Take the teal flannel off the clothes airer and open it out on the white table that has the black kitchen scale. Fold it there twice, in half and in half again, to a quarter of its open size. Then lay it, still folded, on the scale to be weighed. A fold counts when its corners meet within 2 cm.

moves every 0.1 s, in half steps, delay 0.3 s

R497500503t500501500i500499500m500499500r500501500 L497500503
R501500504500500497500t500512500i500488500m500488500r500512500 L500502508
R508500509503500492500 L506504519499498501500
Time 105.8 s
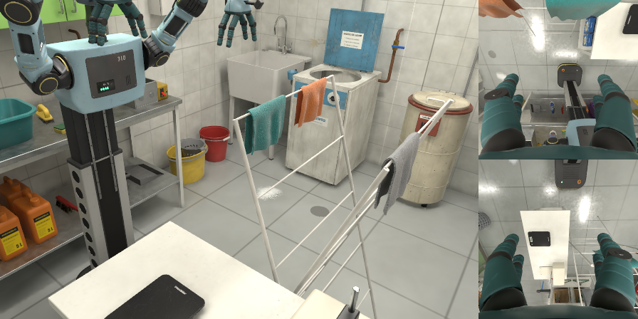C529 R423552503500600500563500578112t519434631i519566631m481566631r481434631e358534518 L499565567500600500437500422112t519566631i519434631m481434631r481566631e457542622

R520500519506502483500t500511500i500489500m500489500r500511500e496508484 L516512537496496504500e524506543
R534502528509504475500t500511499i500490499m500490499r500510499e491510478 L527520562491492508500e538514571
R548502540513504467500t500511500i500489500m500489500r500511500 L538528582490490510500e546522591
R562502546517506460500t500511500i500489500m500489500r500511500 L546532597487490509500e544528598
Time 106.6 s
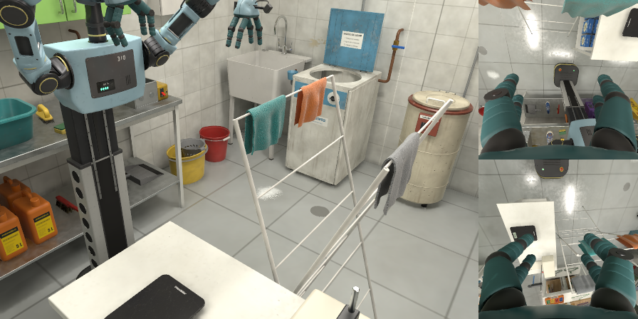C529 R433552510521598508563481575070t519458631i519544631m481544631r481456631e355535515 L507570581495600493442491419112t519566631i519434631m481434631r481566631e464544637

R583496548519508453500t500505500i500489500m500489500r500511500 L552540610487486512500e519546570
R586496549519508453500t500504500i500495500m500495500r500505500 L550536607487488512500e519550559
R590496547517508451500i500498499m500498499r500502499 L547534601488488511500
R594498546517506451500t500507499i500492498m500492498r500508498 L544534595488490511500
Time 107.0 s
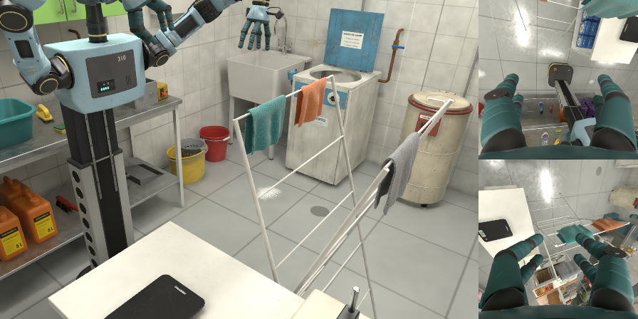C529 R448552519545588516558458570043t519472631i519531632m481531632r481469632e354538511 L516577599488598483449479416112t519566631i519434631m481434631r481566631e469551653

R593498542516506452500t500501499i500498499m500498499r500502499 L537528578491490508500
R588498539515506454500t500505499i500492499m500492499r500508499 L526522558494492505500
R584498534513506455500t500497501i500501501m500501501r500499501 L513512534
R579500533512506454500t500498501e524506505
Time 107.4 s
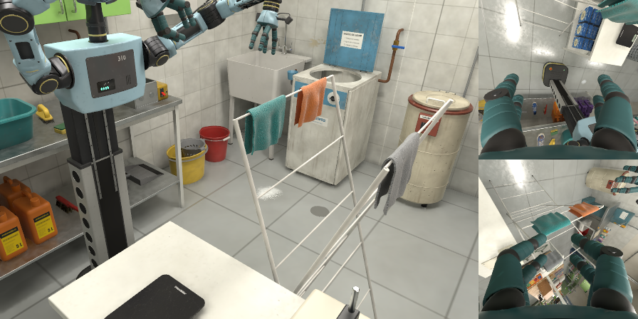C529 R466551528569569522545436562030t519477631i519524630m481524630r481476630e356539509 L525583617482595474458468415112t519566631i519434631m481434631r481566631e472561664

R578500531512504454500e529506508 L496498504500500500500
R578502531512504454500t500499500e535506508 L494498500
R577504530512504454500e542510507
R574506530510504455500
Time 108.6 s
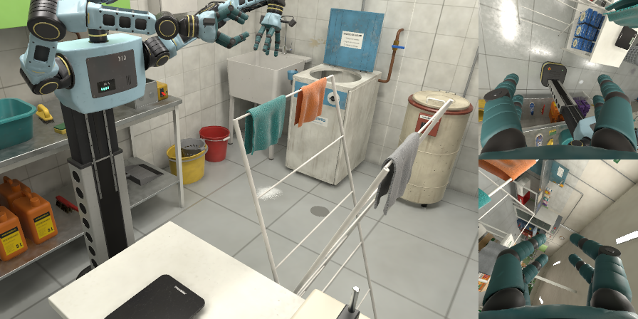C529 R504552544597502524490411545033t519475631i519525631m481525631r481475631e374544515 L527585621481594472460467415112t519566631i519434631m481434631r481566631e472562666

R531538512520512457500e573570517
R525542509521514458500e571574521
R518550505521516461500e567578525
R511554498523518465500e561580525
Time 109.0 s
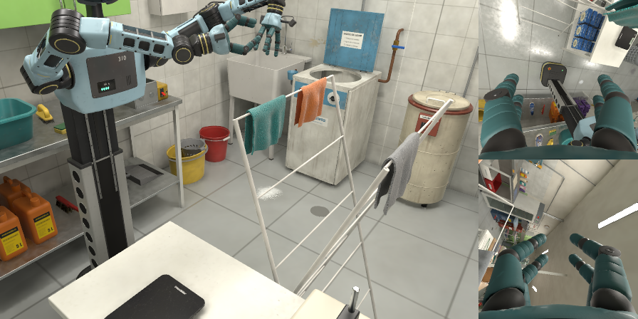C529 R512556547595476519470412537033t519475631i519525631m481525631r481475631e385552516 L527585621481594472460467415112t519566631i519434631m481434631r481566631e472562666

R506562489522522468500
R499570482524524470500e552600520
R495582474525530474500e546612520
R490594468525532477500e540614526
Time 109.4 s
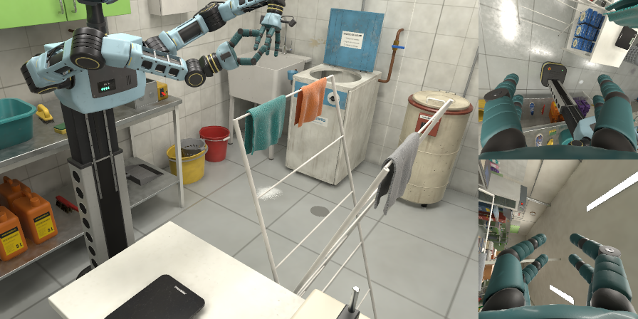C529 R516564547589455507455416530033t519475631i519525631m481525631r481475631e396564519 L527585622481594472460467415112t519566631i519434631m481434631r481566631e472562666

R486602467525534483500
R480604467525534485500e526610534 Le503500494
R480594472520532489500e516596535
R481576477516526494500
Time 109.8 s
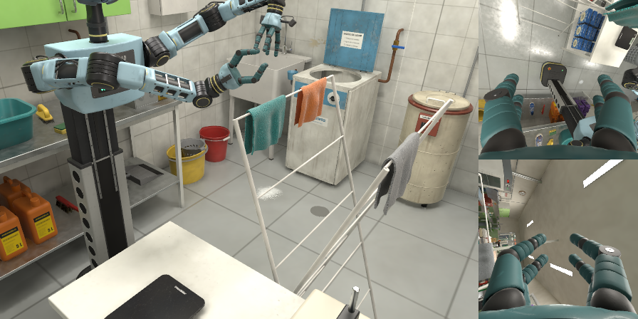C529 R516577542581443486448419526033t519475631i519525631m481525631r481475631e403580521 L527585621481594472460467415112t519566631i519434631m481434631r481566631e472562666

R485550484510518496500
R489524491
hold
hold
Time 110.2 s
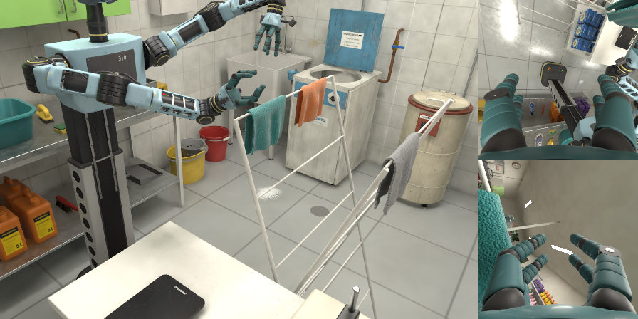C529 R513592537574441466447419526033t519475631i519525631m481525631r481475631e406596526 L527585621481594472460467415112t519566631i519434631m481434631r481566631e472562666

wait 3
R493496501 L494498500
R492496500 L492496500
R492496500
hold
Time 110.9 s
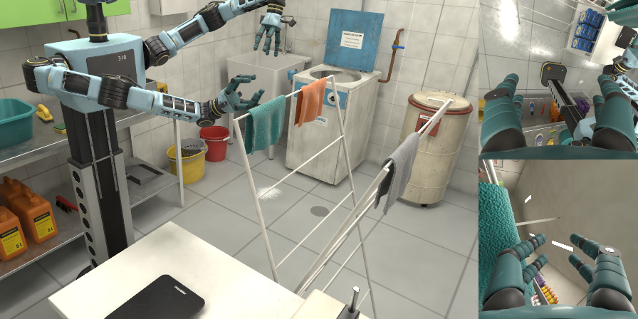C529 R513594536572441463448419526033t519475631i519525631m481525631r481475631e407599528 L527585621481594472460467415112t519566631i519434631m481434631r481566631e472562666

hold
hold
R496500498 L494500500
R496506498e501512504 L494508500e502508493
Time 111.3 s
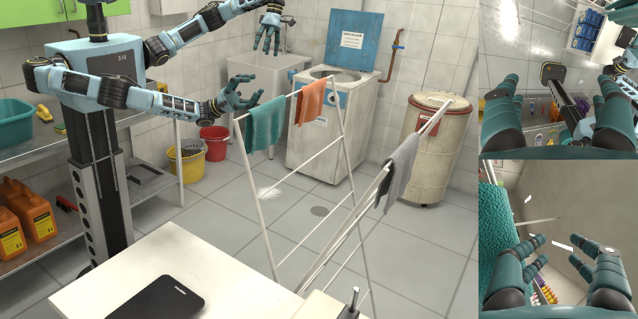C529 R512594536572441463448419526033t519475631i519525631m481525631r481475631e406598527 L527585621481594472460467415112t519566631i519434631m481434631r481566631e472562666

R494518500e501522504 L494518500e500518492
R494530500e501536504 L494530500e502532490
R494542500e501548504 L496542498e503546492
R497554500e503558506 L496554498e504556496
R497566500e503566509 L497566500e503562500
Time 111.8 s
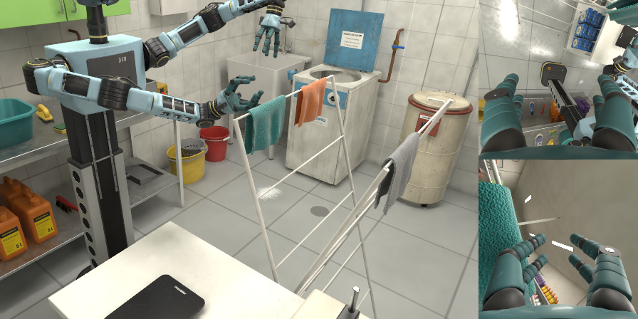C529 R512596536572441464448419526033t519475631i519525631m481525631r481475631e406599527 L527587621481594472460467415112t519566631i519434631m481434631r481566631e472563666

R497566500e503568509 L496566501e503562500
R494564500e501566507 L496564501e503562500
R494558500e501562504 L494558500e503558497
R494554500e501560504 L494556500e502556496
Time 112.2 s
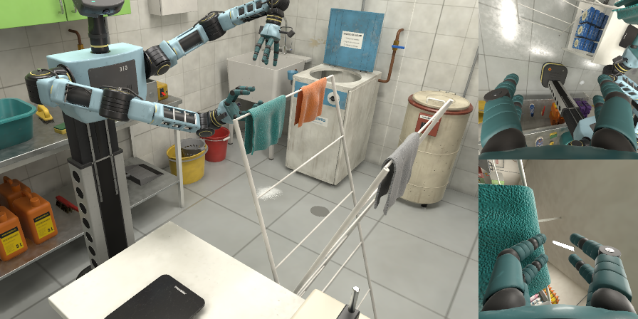C529 R512607536572441463448419526033t519475631i519525631m481525631r481475631e407611527 L527598621481594472460467415112t519566631i519434631m481434631r481566631e472574667

R494554500e501560504 L494556500e503556494
R496554498e501560504 L496556498e503556494
R496552498e501558504 L496552498e503554494
R497550500e501556504 L496550498e503552494
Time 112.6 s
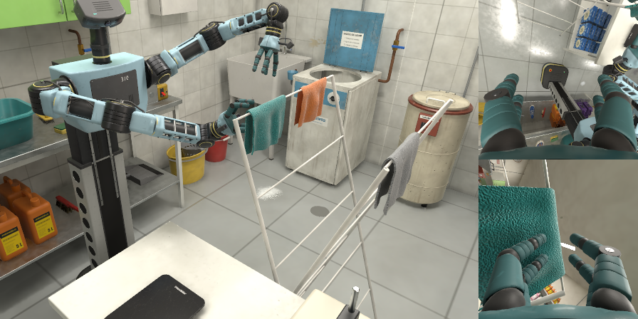C529 R512615536572441463448419526033t519475631i519525631m481525631r481475631e406618527 L527606621481594472460467415112t519566631i519434631m481434631r481566631e472582667

R496548501e501552504 L494546500e502550493
R496552501e503556506 L494552500e503554494
R494554500e501558504 L494554500e503556494
R496554498e501560504 L496556501e503558494
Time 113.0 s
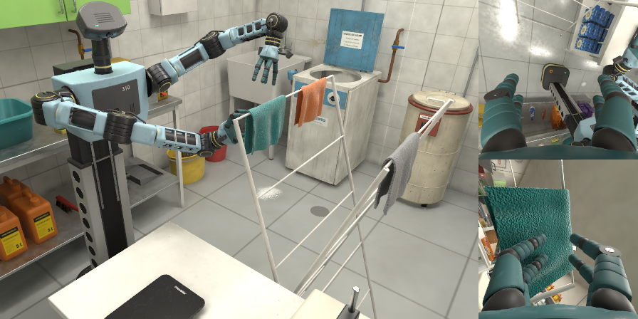C529 R512626536572441463448419526033t519475631i519525631m481525631r481475631e406629527 L527616621481594472460467415112t519566631i519434631m481434631r481566631e472593667

R496554498e501560504 L497554500e503558494
R497550500e501556504 L497550500e502554493
R494552500e501556504 L496552498e503554494
R494552500e501556504 L494552500e502552496
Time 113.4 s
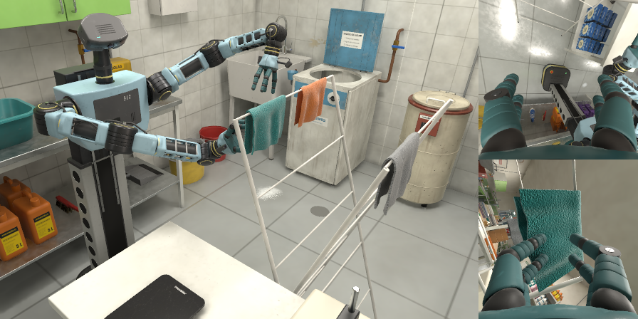C529 R512634536572441463448419526033t519475631i519525631m481525631r481475631e406636527 L527625621481594472460467415112t519566631i519434631m481434631r481566631e472600667

R494552500e501556504 L494552500e502554496
R497546500e501554504 L494548500e502552493
R497538500e501548501 L496538501e502548487
R497526500e501536501 L497526500e502534487
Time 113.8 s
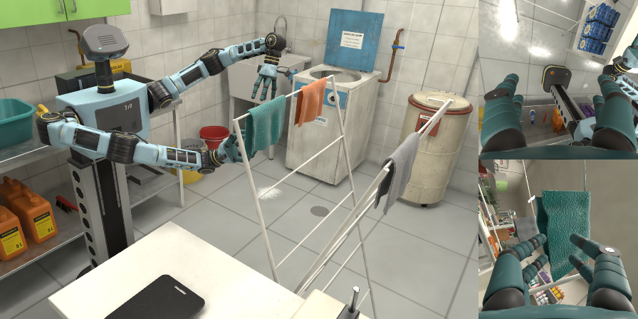C529 R512643536572441463448419526033t519475631i519525631m481525631r481475631e406645527 L527633621481594472460467415112t519566631i519434631m481434631r481566631e472609667

hold
L494506500
L494502500
hold
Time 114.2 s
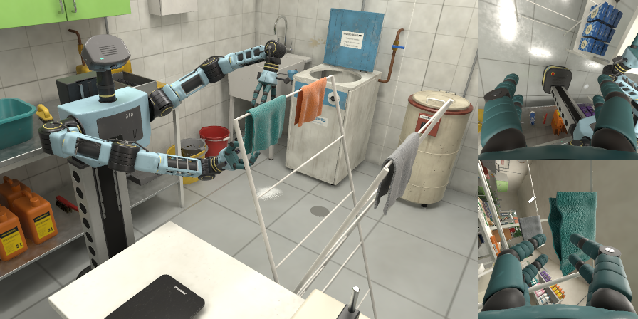C529 R512649536572441464448419526033t519475631i519525631m481525631r481475631e406653527 L527640621481594472460467415112t519566631i519434631m481434631r481566631e472617666

hold
hold
R502494496
R509486489
R521472481
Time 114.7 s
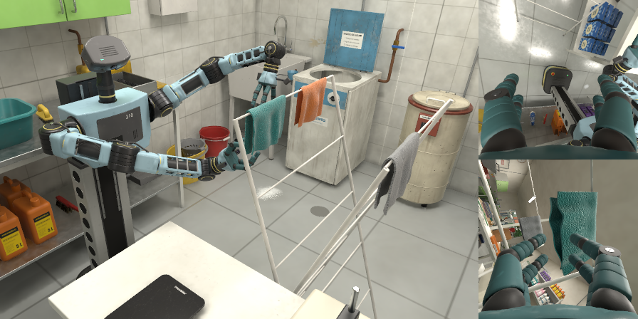C529 R512649536572441464448419526033t519475631i519525631m481525631r481475631e406654527 L527640621481594472460467415112t519566631i519434631m481434631r481566631e472618666

R528462474
R526456478
R519456482
R509456489
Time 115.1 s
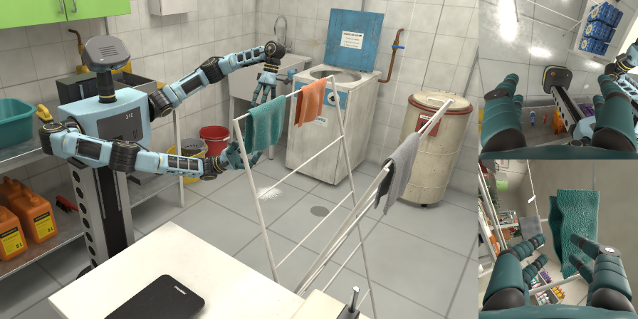C529 R515647534572441463448419526033t519475631i519525631m481525631r481475631e407654528 L527640621481594472460467415112t519566631i519434631m481434631r481566631e472618666

R503456494
R499464496
R497472497
hold
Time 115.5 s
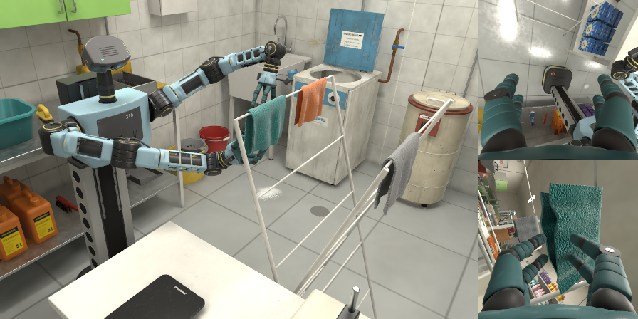C529 R518640531572441463448419526033t519475631i519525631m481525631r481475631e407652530 L527640621481594472460467415112t519566631i519434631m481434631r481566631e472618666

hold
hold
hold
hold
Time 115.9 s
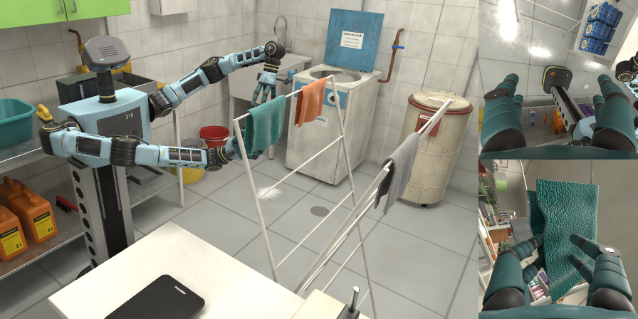C529 R519635531572442463448419526033t519475631i519525631m481525631r481475631e407649529 L527640621481594472460467415112t519566631i519434631m481434631r481566631e472618666

hold
hold
hold
hold
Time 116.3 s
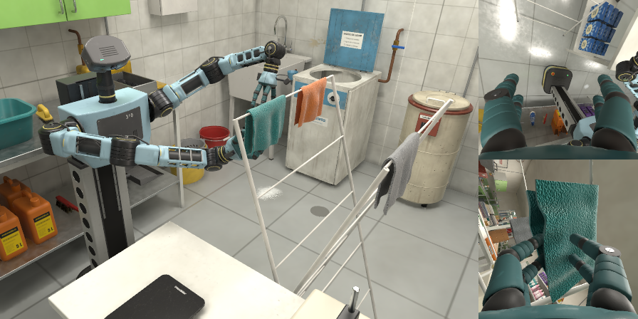C529 R519635531572441464448419526033t519475631i519525631m481525631r481475631e407649529 L527640621481594472460467415112t519566631i519434631m481434631r481566631e472618666

hold
hold
hold
hold
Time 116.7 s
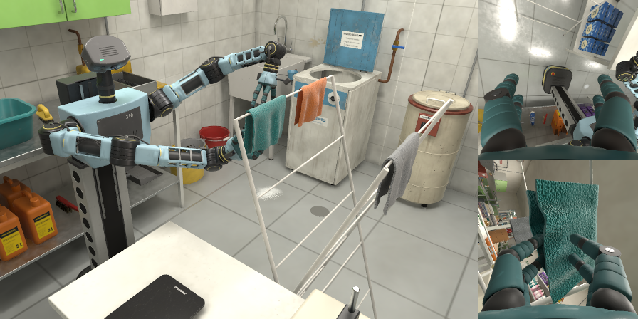C529 R519635531572441463448419526033t519475631i519525631m481525631r481475631e407649529 L527640621481594472460467415112t519566631i519434631m481434631r481566631e472618666

Rt500505500i500495500m500495500r500505500
hold
Rt500506500i500494500m500494500r500505500
Rt500506500i500494500m500494500r500505500
